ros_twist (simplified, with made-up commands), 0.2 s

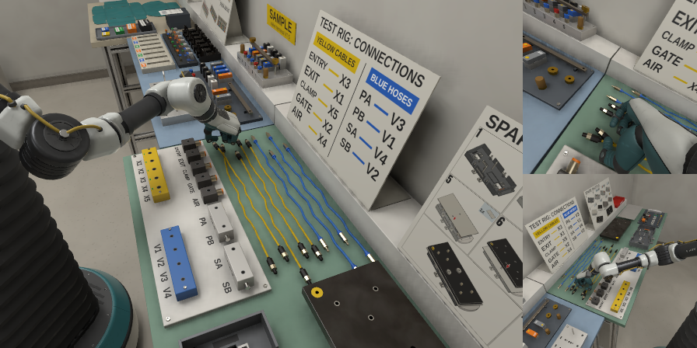R 439 -528 887, 10 24 -97, 70 -71 -10, 9, tips 17 30 107, 18 64 108, 6 43 74, -10 40 66, -21 39 59. Base. Camera -312 -964 1480, 71 29 -64, 38 -92 0

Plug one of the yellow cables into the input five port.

twist: {linear: {x: 0.003, y: 0.025, z: -0.018}, angular: {x: -0.06, y: 0.08, z: 0.14}}
gripper: {position: 0.009}
thumb: {thumb_x: 0.000, thumb_y: 0.000, thumb_z: 0.000}
index: {index_x: 0.000, index_y: 0.000, index_z: 0.000}
middle: {middle_x: 0.000, middle_y: 0.000, middle_z: 0.000}
ring: {ring_x: 0.000, ring_y: 0.000, ring_z: 0.000}
little: {little_x: 0.000, little_y: 0.000, little_z: 0.000}
cmd_vel: {linear: {x: 0.000, y: 0.000}, angular: {z: 0.00}}
